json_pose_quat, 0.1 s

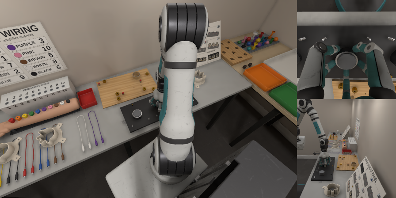R 379 -241 37, -2 0 -100, 91 41 -1, 63, tips 0 -40 146, 38 -13 146, 23 32 146, -23 31 146, -37 -13 146. Base. Head -37 54. Camera 0 141 816, 47 -36 -81, -60 -80 0
{"arm": {"position": [0.379, -0.241, 0.037], "rotation": [0.007, -0.543, -0.840, 0.004], "gripper": 0.063, "thumb": [0.000, -0.040, 0.146], "index": [0.038, -0.013, 0.146], "middle": [0.023, 0.032, 0.146], "ring": [-0.023, 0.031, 0.146], "little": [-0.037, -0.013, 0.146]}, "base": [0.000, 0.000, 0.000], "head": [-0.643, 0.935]}

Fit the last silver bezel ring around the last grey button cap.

{"arm": {"gripper": 0.067, "thumb": [0.000, -0.041, 0.146], "index": [0.040, -0.013, 0.147], "middle": [0.025, 0.034, 0.147], "ring": [-0.024, 0.033, 0.146], "little": [-0.039, -0.013, 0.146]}, "head": [-0.640, 0.933]}
